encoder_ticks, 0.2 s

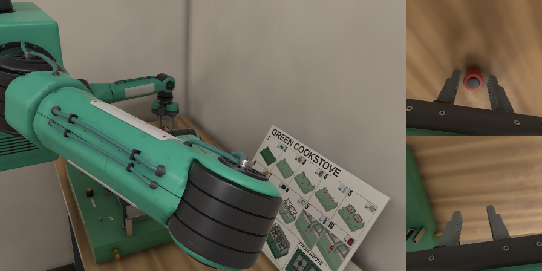R joints 79 71 -109 142 -116 75 -105, 331 -282 161, 0 0 -100, -1 -100 0, 40. L joints 36 34 -15 56 36 -90 38, 653 528 23, 0 0 -100, 71 -71 0, 44. Torso joints 766. Base. Camera 32 -901 717, 45 79 -42, 87 -48 3
2952,2853,810,3660,732,2906,856,40,2459,2433,1876,2691,2458,1023,2476,44,766,0,0,2048

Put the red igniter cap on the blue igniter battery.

2952,2853,810,3660,732,2906,856,40,2460,2434,1876,2688,2458,1024,2474,44,766,0,0,2048
